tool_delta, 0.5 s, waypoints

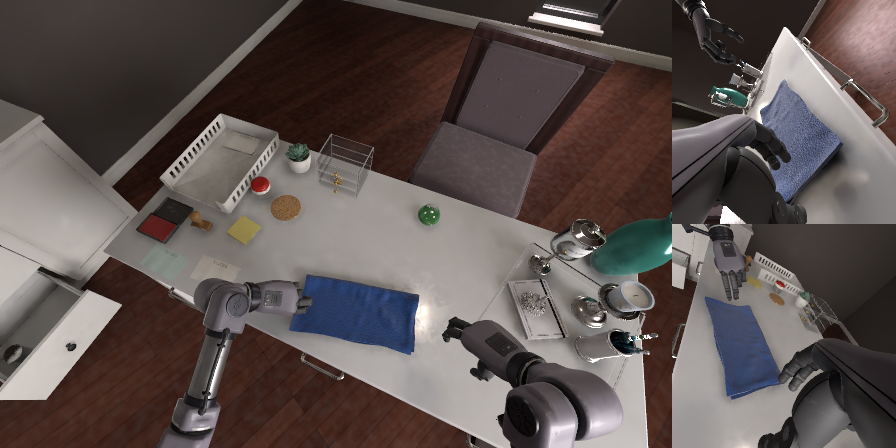R 258 660 78, 0 100 0, -47 0 88, 60, tips 15 9 125, 24 84 125, 5 84 125, -11 40 66, -27 37 60. L -116 780 221, 15 91 39, -98 8 19, 50, tips 15 -15 124, 23 -79 125, 5 -80 125, -11 -40 66, -27 -37 60. Base. Head 12 60. Camera 1597, 0 87 50, 100 0 0

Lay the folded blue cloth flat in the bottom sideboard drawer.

R500500500500500500499t500500500i500501500m500501499r500500500l500500500 L497456513496547501499t500500500i500499500m500500500r500500500l500500500 B500500500
